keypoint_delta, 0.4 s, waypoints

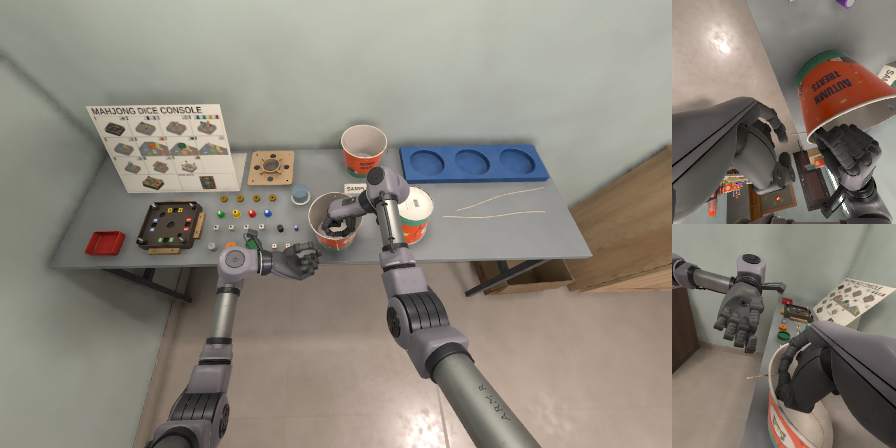R -6 681 322, -25 90 -36, -96 -18 21, 0, tips 16 40 108, 21 50 109, 5 45 62, -12 43 56, -28 40 51. L -42 646 265, 92 -23 32, -28 -95 13, 5, tips 16 -32 108, 22 -60 109, 5 -43 74, -11 -41 66, -27 -37 59. Base. Head 0 62. Camera 1596, 0 88 47, 100 0 0

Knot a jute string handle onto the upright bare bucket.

R500500497503502501494499501t501506497i500494496m500500501r500500500l500500500 L539527526513517480511525471t500500500i500499500m500500500r500500500l500500500 B500500500
